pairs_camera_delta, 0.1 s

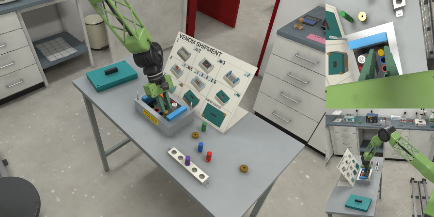R 17 9 1059, 30 88 37, -75 46 -48, 23. Base. Camera 818, -1 -73 -68

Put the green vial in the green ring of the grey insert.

position x=+13 y=-23 z=-23 rotation rx=+3.3 ry=-2.1 rz=-3.3 | base forward=+0 left=+0 turn_left=+0.0
